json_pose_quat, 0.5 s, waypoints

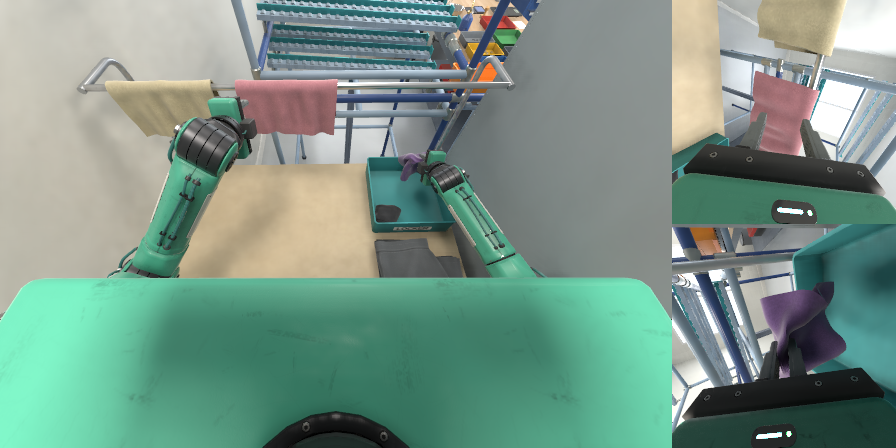R 721 -314 209, 88 3 -48, -48 -1 -88, 13. L 594 224 474, 91 1 -41, 41 1 91, 50. Base. Head 0 62. Camera 120 13 830, 47 -1 -88, 0 -100 1
{"right": {"position": [0.721, -0.314, 0.209], "rotation": [0.368, -0.614, 0.602, -0.354], "gripper": 0.013}, "left": {"position": [0.594, 0.224, 0.474], "rotation": [0.382, 0.589, 0.599, 0.386], "gripper": 0.050}, "base": [0.000, 0.000, 0.000], "head": [-0.001, 1.082]}

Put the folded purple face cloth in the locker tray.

{"right": {"position": [0.716, -0.311, 0.211], "rotation": [0.366, -0.616, 0.601, -0.355], "gripper": 0.009}, "left": {"position": [0.594, 0.219, 0.474], "rotation": [0.383, 0.587, 0.599, 0.386]}, "head": [-0.002, 1.082]}
